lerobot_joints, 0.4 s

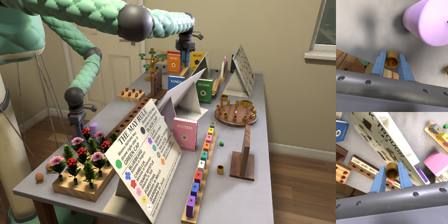R joints 76 48 -88 95 -100 83 -141, 819 -288 336, 0 0 -100, 14 -99 0, 26. L joints 41 3 -110 105 37 -87 -93, 256 -238 23, 0 0 -100, -44 -90 0, 27. Torso joints 937. Base. Camera 208 -1458 750, 36 81 -47, 92 -40 0
{"right_j1.pos": 76.5, "right_j2.pos": 48.4, "right_j3.pos": -87.7, "right_j4.pos": 95.5, "right_j5.pos": -100.2, "right_j6.pos": 83.1, "right_j7.pos": -140.7, "right_grip.pos": 23, "left_j1.pos": 41.4, "left_j2.pos": 2.7, "left_j3.pos": -109.8, "left_j4.pos": 104.8, "left_j5.pos": 37.1, "left_j6.pos": -86.7, "left_j7.pos": -93.0, "left_grip.pos": 24, "t1.pos": 937.2, "forward.pos": 0.0, "left.pos": 0.0, "turn_left.pos": 0.0}

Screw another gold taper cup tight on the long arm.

{"right_j1.pos": 76.7, "right_j2.pos": 38.7, "right_j3.pos": -88.0, "right_j4.pos": 95.1, "right_j5.pos": -101.3, "right_j6.pos": 84.3, "right_j7.pos": -140.6, "right_grip.pos": 15, "left_j1.pos": 41.3, "left_j2.pos": 2.6, "left_j3.pos": -109.8, "left_j4.pos": 104.8, "left_j5.pos": 37.1, "left_j6.pos": -86.7, "left_j7.pos": -93.0, "left_grip.pos": 16, "t1.pos": 937.5, "forward.pos": 0.0, "left.pos": 0.0, "turn_left.pos": 0.0}
